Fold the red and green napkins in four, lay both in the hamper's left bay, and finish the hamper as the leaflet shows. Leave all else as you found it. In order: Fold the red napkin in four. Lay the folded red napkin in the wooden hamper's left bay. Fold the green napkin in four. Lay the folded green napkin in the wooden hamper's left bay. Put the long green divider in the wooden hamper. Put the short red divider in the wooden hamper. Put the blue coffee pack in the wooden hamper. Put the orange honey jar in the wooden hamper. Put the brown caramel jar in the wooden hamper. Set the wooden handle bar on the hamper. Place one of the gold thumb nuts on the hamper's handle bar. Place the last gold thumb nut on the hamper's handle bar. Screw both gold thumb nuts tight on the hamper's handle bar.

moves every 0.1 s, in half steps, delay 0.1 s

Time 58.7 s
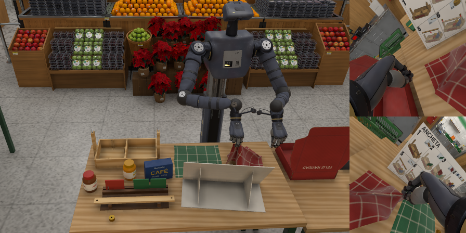C534 R589764584500600500506500400000t514539625i525548625m506550626r490543556l478542551e515726643 L641769590500600500488500599000t515458624i523449626m506449624r490459560l479459555e676737684

L454580544500470500500t500523500i500479499m500478500r500500502l501502503
L454582541500472500500i499486499m499486500r500500502l501502503
L463586531500478500500t500506500r500500502l500501503
L476586521500486500500r500500502e470522519
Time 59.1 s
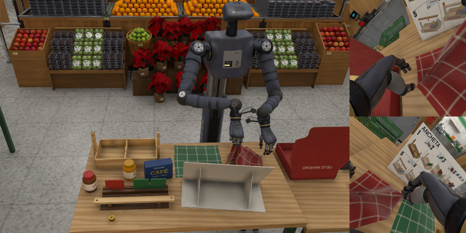C534 R589764584500600500506500400000t514539625i525548625m506550626r490543556l478542551e515726643 L632787599500600500468499595041t515481624i524425626m506425625r490459563l479461558e667746691

L489566511m500499500r500500502
L497542503
L501524499r500501501
L501516499
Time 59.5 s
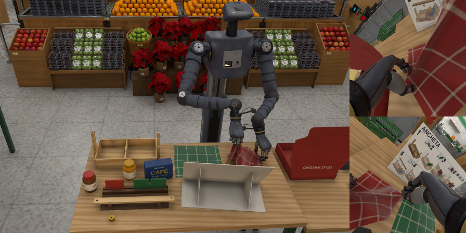C534 R589764584500600500506500400000t514539625i525548625m506550626r490543556l478542551e515726643 L630799600500600500464499593044t515483624i524424626m506424625r490459565l478461560e662749694

L499508499
Li500499500
Li500498500
hold
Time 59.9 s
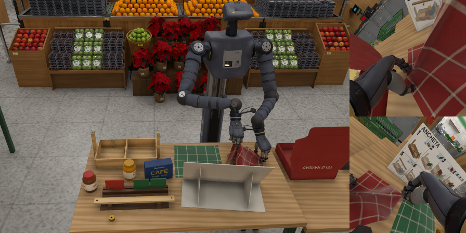C534 R589764585500600500506500400000t514539625i525548625m506550626r490543556l478542551e515726643 L630800600500600500464500593044t515483624i524425625m506424625r490460566l478461560e662749694

L500506500501500499500
Lt501495500i500504500m500504500
hold
Li500505500m500505500
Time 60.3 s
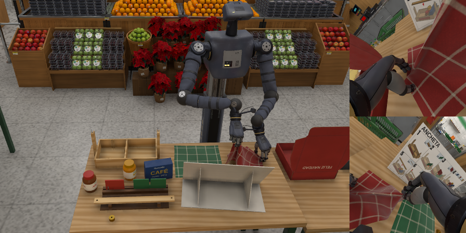C534 R589764585500600500506500400000t514539625i525548625m506550626r490543556l478542551e515726643 L629800600500600500464500593040t515481624i524427625m506427625r490460566l478461560e661749693

Lt500495500i500505500m500504500
Li500505500m500504500
Lt500495500i500505500m500504500
L501504501t500495500i500505500m500504500
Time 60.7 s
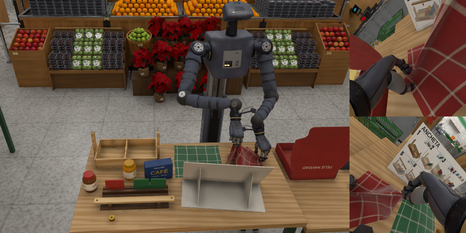C534 R589764585500600500506500400000t514539625i525548625m506550626r490543556l478542551e515726643 L629800600500600500464500593033t515479625i524431625m506431625r490460566l478461560e661749693

Lt500494500i500505500m500504500
Lt500494500i500505500m500504500
L501504499t500494500i500505500m500504500
Lt500494500i500505500m500504500
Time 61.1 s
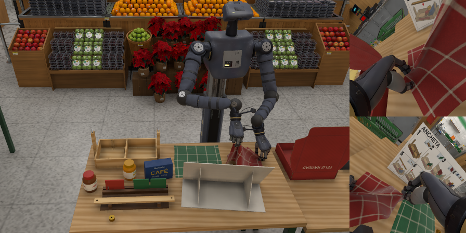C534 R589764585500600500506500400000t514539625i525548625m506550626r490543556l478542551e515726643 L629800600500600500464500593023t515474625i524437625m506436625r490460566l478461560e661749693

Lt501493499i500505500m500504500
Lt501493499i500505500m500505500
L501504501t501493499i500505500m500505500
Li500505500m500505500
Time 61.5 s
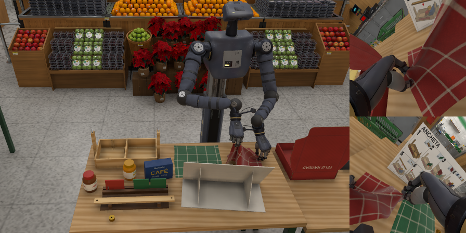C534 R589764584500600500506500400000t514539625i525548625m506550626r490543556l478542551e515726643 L629800600500600500464500593010t515467624i524443626m506441625r490460566l478461560e661749693

Lt500497500i500506500m500505500
Lt500497500i500506499m500505500
Lt500497500i500506499m500505500
L501500501t500496500i500505499m500505500
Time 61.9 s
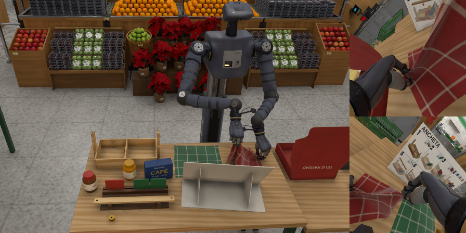C534 R589764585500600500506500400000t514539625i525548625m506550626r490543556l478542551e515726643 L629800600500600500464500593000t515463624i524450625m506447625r490460566l478461560e661749693

L501492501t500496500m500505500
L501480499t500495500m500505500
L503464497t500494499
L506454494t500492499
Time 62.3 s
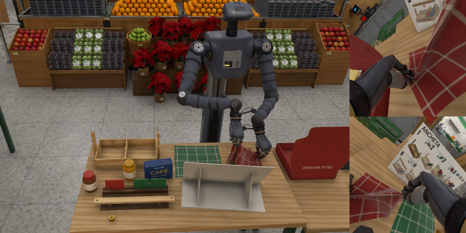C534 R589764584500600500506500400000t514539625i525548625m506550626r490543556l478542551e515726643 L630798600500600500464500593000t515463625i525452625m506451627r490460566l478461560e662749693

L514446489500506500500t500492497i498504498m500505497l500500499
L521442481500514500500t501486495i497506497m499508495r500500498l501500497
L527440476500518500500t502482493i496509496m499510494r500500497
L528440474501520501500e538470476
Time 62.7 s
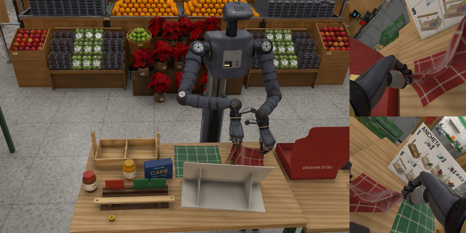C534 R589764584500600500506500400000t514539625i525548625m506550626r490543556l478542551e515726643 L633786597500600500470500595000t515462625i524451625m507451626r490460565l479461558e665747691

L530440473501520501500r500500497l501500497
L530438473500518500500r500500497
L528440474500518500500
L528442477500518500500r500500497l500500498
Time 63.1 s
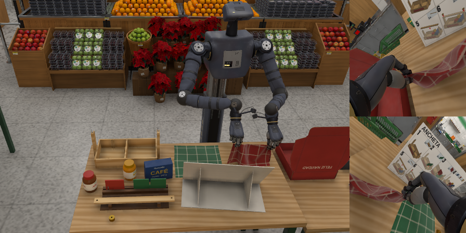C534 R589764584500600500506500400000t514539625i525548625m506550626r490543556l478542551e515726643 L639773591500600500484500599000t515462625i524452625m508451626r491460561l479461555e673740686

L524454481500516500500l500500498
L518468484500510500500r500499497l500500498
L510484490500506500500l500499498
hold
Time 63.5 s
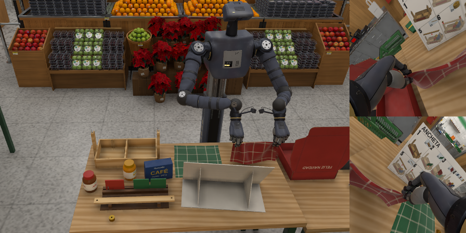C534 R589764584500600500506500400000t514539625i525548625m506550626r490543556l478542551e515726643 L644764587500600501494499600000t515462625i524452625m508451626r491460558l479461553e677735682

Lr499499499
Ll500499499
Lr499499499
Lr500499499
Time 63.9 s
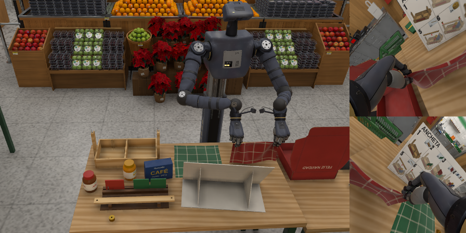C534 R589764584500600500506500400000t514539625i525548625m506550626r490543556l478542551e515726643 L644764587500600501494500600000t515462625i524452625m508451626r490459557l479459551e677735682

Ll500499500
Lr500498499
hold
hold
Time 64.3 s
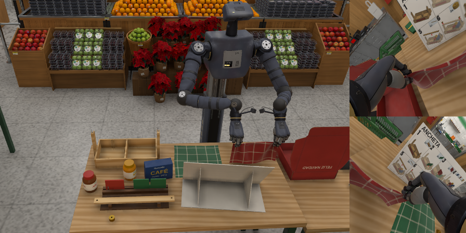C534 R589764584500600500506500400000t514539625i525548625m506550626r490543556l478542551e515726643 L644764587500600500494500600000t515462625i524452625m508451626r490457556l478458551e677735682

hold
hold
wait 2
R500514503 L500514506
R501530510 L500530511499500501500
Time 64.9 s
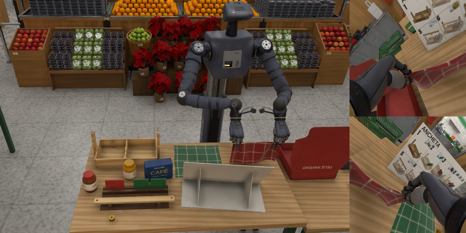C534 R589764584500600500506500400000t514539625i525548625m506550626r490543556l478542551e515726643 L644764587500600500494500600000t515462625i524452625m508451626r490457556l478458551e677735682

R500548528494500500500 L499548527493500501500
R497556545486500500500 L496560541487500499500
R495562559482500499500 L495564557483500497500
R492562565482500499500e472536543 L496558564482500499500
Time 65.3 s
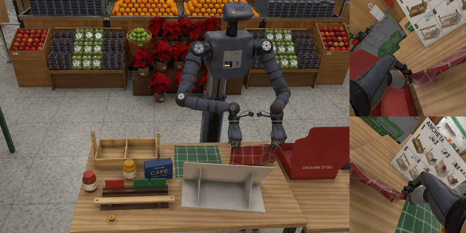C534 R589775591500600494506494400000t514539625i525548625m506550626r490543556l478542551e513731648 L643775593501600494494506600000t515462625i524452625m508451626r490457556l478458551e678740689

R493560567482500499500e476534544 L498554565480500500500
R496554564479500499500e482532544 L499552564480500500500
R499546564479500499500 L499550564479500499500
R496542564479500499500 L498548565479500499500e505522586
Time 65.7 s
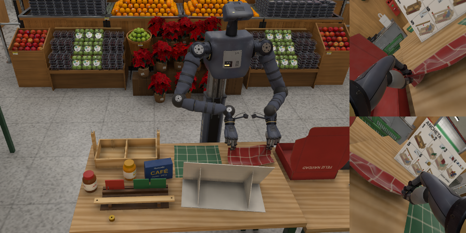C534 R588787604501598479506479402000t514539625i525548625m506550626r490543556l478542551e507738657 L643787607501598480495520598000t515462625i524452625m508451626r490457556l478458551e681748708

R496542564482500499500 L495542565482500499500e501518585
R498540562483500500500 L495538562483500500500e493514581
R499532555 L498530554489500500500
R497522545497500500500 L499524544i497508497
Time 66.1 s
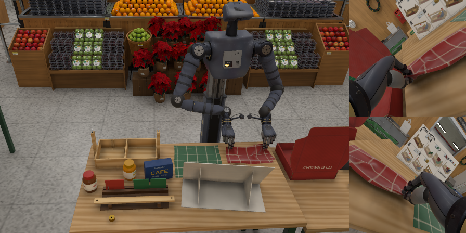C534 R587795617502594467506466406000t514539625i525548625m506550626r490543556l478542551e506744667 L642795620502594467495533594000t515462625i524452625m508451626r490457556l478458551e681752726

R499514533 L500516531
R499510524500500500500 L500510523
R500504511 L500502511
L499500504
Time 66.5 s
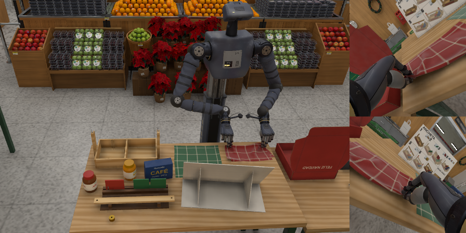C534 R587798624502594466506466406000t514539625i525548625m506550626r490543556l478542551e505747671 L642798626502594466495534594000t515462625i524452625m508451626r490457556l478458551e681752734

R500500500 L500500500
hold
Rt502517494i497493497m499492495 Lm497509495
Rt502509496i498499499m500498497r500499502l500500501 Lt501489496i499501499m498502497r500501502l500501501
Rt501496499i500510501m501510499r500499503l501498505 Lt500503499i501488502m499490499r500502505l501501502
Rt501486499i500519501m501518499r500498508 Lt500512499i502481501m500481500r500504507l501502507
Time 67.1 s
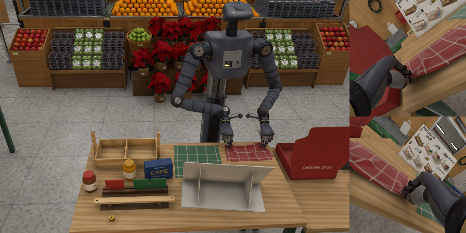C534 R587798624502594466505466406000t514540625i525548625m505550626r490542556l478542551e505747672 L642798626502594466495534594000t515462625i524452625m507451626r490457556l478458551e681752735

Rt501483500i501519501m500519500r500499505l501498506 Lt501514500i500478500m500480500r500502508
Rt500487501i499514500m500512501 Lm500487500r500501505l500501505
Rr500500502l500500503 Lt500505500i499493499m500495500r500499503l500501503
Rt500499500
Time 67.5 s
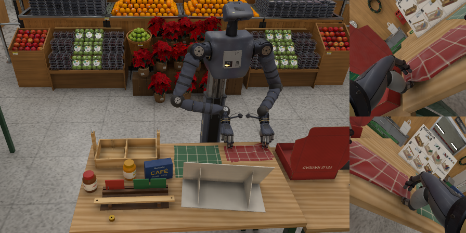C534 R587798624502594466505466406028t515525624i525568626m506569625r490541563l479539558e505747672 L642798626502594466495534594028t515474625i524432625m507431625r490460565l479460558e681752735

Rm500499500r500500502 Lr500500501
Rr500500502 Lm500501500
R499498501i500499500 L499498501
R499492507 L500494508
R499484513 L500486514501500499500
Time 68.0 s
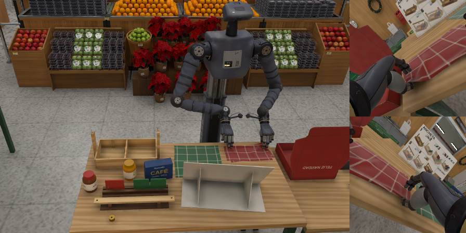C534 R587798624502594466505466406030t515525624i524570625m506569626r490540566l478539559e505747672 L642798626502594466495534594030t515476624i524431626m507431626r490460566l479461560e681752735

R500470514506500500500 L500470517507498499500
R501458510514500500500e494488483 L499458513514500500500
R504450499523498503500 L496450496521502501500
R508452491527494504500 L494450480527506501500
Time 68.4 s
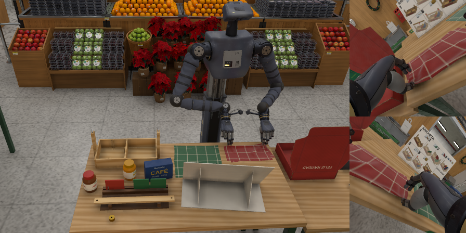C534 R587792627502596470505470405029t515524624i524569625m506569626r490540566l478539559e504746671 L642792629502596471494529595030t515476624i524431626m507431625r490460566l479461560e684751735

R513464490520482503500 L490462479521518498500
R514478494509470503500 L487478482511530497500
R516486498503464503500 L483488483504536499500
R520490500503464503500 L480490480503536497500
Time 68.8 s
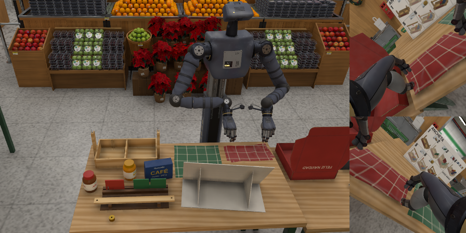C534 R589785626502599484518484403029t515524624i524569625m506569626r490540566l478539559e503742665 L640785626501599484507516599030t515476624i524431626m507431625r490460566l479461560e689747723

R523492497503464503500e490474473 L479492476503536497500
R521496496504464504500e491472472 L480494475504536499500
R521494496503464503500e491472475 L481496476504536499500
R521492498504464501500 L480494477503536497500
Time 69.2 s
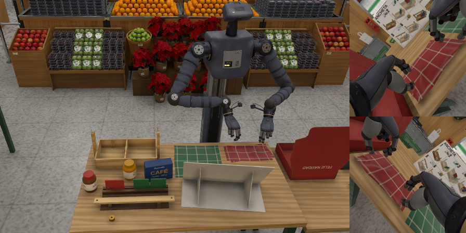C534 R594783625503599487544487411029t515524624i524569625m506569626r490540566l478539559e500736659 L635783621499599487533513593030t515476624i524431626m507431625r490460566l479461560e694742713

R521492498503464503500 L480492477501536499500
R521492498503464503500 L479490476503536500500
R521492498503464503500 L479492476504536499500
R521494498503464503500 L479492476503536497500
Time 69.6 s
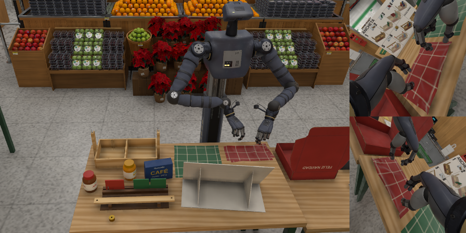C534 R599781625504599490566490426029t515524624i524569625m506569626r490540566l478539559e500731654 L631782617497599490557510582030t515476624i524431626m507431625r490460566l479461560e696736703

R521496498503464503500 L479494476503536497500
R523494500506464503500 L480494477504536499500
R523494500506464503500 L480492477504536499500
R523494500503464503500e515462465 L480494477503536497500
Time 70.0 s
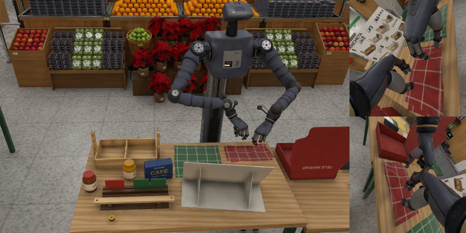C534 R603780625503600493584494446029t515524624i524569625m506569626r490540566l478539559e501725648 L626780612497600493577506563030t515476624i524431626m507431625r490460566l479461560e694731693

R521494498503464503500 L477496478503536497500e474480449
R523492497503464503500 L477496478503536497500
R523492497503464503500 L479494476503536497500
R523494500503464503500 L479494479503536497500
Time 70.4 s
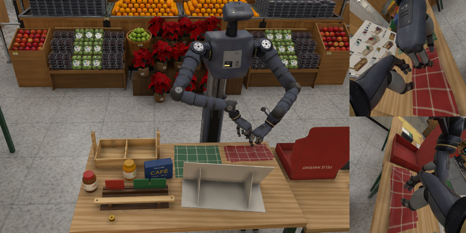C534 R608779625502600496595497470029t515524624i524569625m506569626r490540566l478539559e505717641 L622779607498600496591504541030t515476624i524431626m507431625r490460566l479461560e688727682

R523494500504466504500 L480492477503536497500
R523492500504466504500 L480494477503534497500
R517494500503472503500 L483494483503528497500
R511496500503480500500 L489496489501520499500
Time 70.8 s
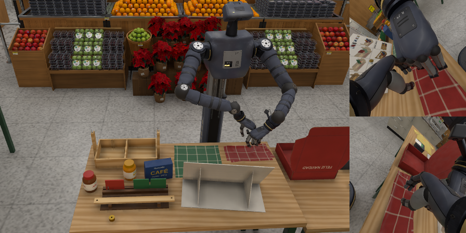C534 R614777624500600499600500499029t515524624i524569625m506569626r490540566l478539559e514710635 L617778601499600499599501513030t515476624i524431626m507431625r490460566l479461560e676723670

R506498500501488499500 L494496494501512499500
R503498500500496500500
hold
hold
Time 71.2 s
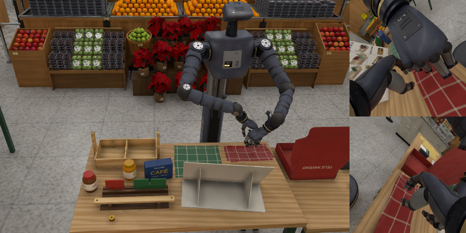C534 R615777624500600500600500506029t515524624i524569625m506569626r490540566l478539559e515710634 L616777600500600500600500505030t515476624i524431626m507431625r490460566l479461560e674721668

R500516503500498500500t500496500i500505500m500504500 L501518501500498500500t500504500i500496500m500496500
R501536504500496500500t500493500i500507500m500507500 L503536503500496500500t500507500i500493500m500493500
R501558507500494500500e516522507 L504558504500494500500
R501572507500492500500 L506572506500492500500
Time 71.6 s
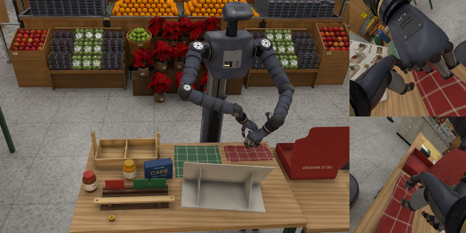C534 R615781625500600500600500507036t515521624i524573625m506572626r490540566l478539559e516712635 L616781601500600501600500507036t515479624i524427626m507428626r490460566l479461560e673723669

R501572504500492500500 L507574507500492500500
R501564504500494500500i500501500 L509562506497494500500
R501546501 L504544504497496500500
R500532500 L501532501
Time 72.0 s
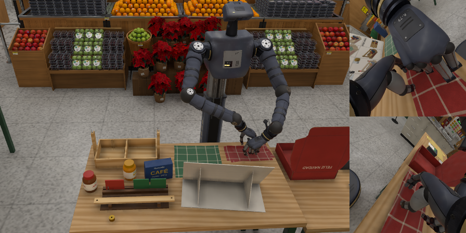C534 R615795626500600500599500512043t515518624i524576625m506576626r490540566l478539559e520718637 L618796602500600500599500512044t515482624i524424626m507424626r490460566l479461560e670728672

R499520499 L500522500
R497514500 L500514500
L500508500
R497508500m500501500
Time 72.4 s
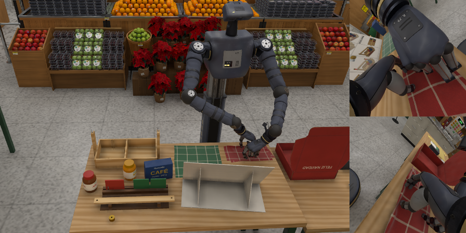C534 R615800626500600500599500513043t515517624i524576625m506576625r490540566l478539559e521721639 L618800602500600499599500513043t515483624i524424625m507425625r490460566l479461560e668730672

R499508499 Lm500498500
hold
R499506499 L503504500m499498500
R500494500 L504492499i500499500
R507480501 L510478499
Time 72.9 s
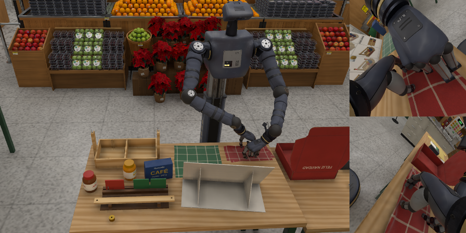C534 R615800626500600500599500513044t515517624i524576625m506576625r490540566l478539559e521721639 L618800602500600499599500513044t515483624i524424625m506423625r490460566l479461560e668730672

R530468501 L530466501
R550466504e537484486 L552464507m501501500e548484508
R551474505e541486487 L554472505
R538484504 L541484504
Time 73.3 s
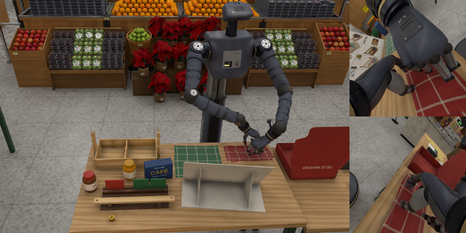C534 R622794626500600500599500513044t515517624i524576625m506577625r490540566l478539559e525719637 L625794602500600499599500513044t515483624i524423625m506423625r490460566l479461560e674728674

R520492500 L520492500
hold
hold
L499500501
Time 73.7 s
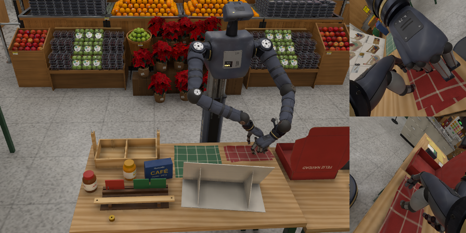C534 R626793626500600500599500513044t515517624i524576625m506577625r490540566l478539559e530718636 L629792602500600500599500513044t515483624i524423625m507424625r490460566l479461560e678727675

hold
hold
R501500501
L501500501
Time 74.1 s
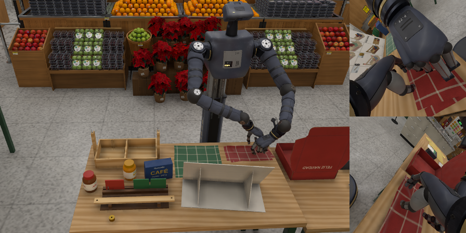C534 R626793627500600500599500513044t515517624i524576625m506577625r490540566l478539559e529718636 L629792603500600500599500513044t515483624i524423625m507424625r490460566l479461560e678727675

hold
hold
hold
R486504500 L482506499
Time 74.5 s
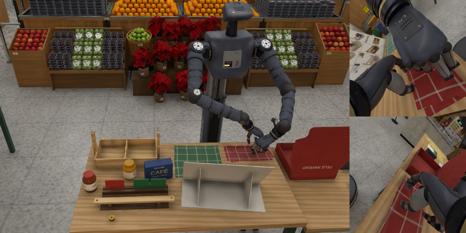C534 R626793627500600500599500513044t515517624i524576625m506577625r490540566l478539559e530718636 L630792603500600500599500513044t515483624i524423625m507424625r490460566l479461560e678727675

R467508499 L463512497
R446518495 L445520496
R439526493 L442526496
R458528495 L458528497
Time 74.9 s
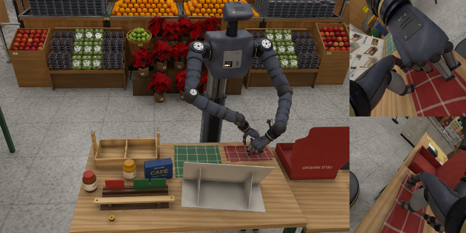C534 R616796626500600500599500513044t515517624i524576625m506577625r490540566l478539559e521719637 L620796602500600500599500513044t515483624i524423625m507424625r490460566l479461560e671729673

R483526497 L483526500
R500520497 L499520501
R504514499 L501514501
L499506499500500500500
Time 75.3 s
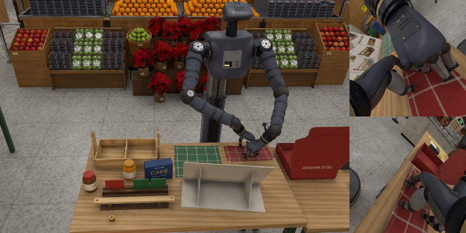C534 R615800625500600500599500513044t515517624i524576625m506576625r490540566l478539559e521721639 L617800602500600500599500513044t515483624i524423625m507424625r490460566l479461560e668730672

hold
R497506500
Lm499499501
hold
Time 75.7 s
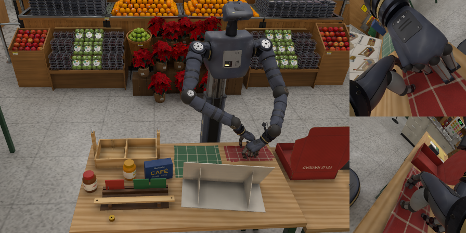C534 R615800625500600500599500513044t515517624i524576625m506576625r490540566l478539559e521721639 L617800602500600500599500513044t515484624i524424625m507424625r490460566l479461560e667730672

R499504501 L503504500t500499500
R501492499 L504492499
R508478500t500500501 L511478500t500499500
R531468503 L533466501
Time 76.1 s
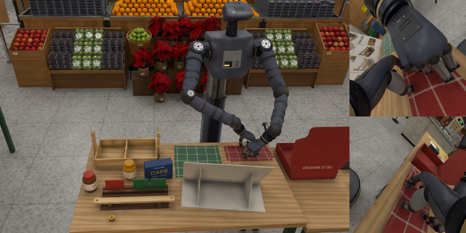C534 R615799625500600500599500513044t515517624i524576625m506576625r490540566l478539559e521721639 L618799602500600500599500513044t515483624i524424625m506424626r490460566l479461560e668730672

R551466508e540484486 L551464505
R552474510e541486487 L552472507
R538484507t500500499 L540484505
R518492504 L521494501
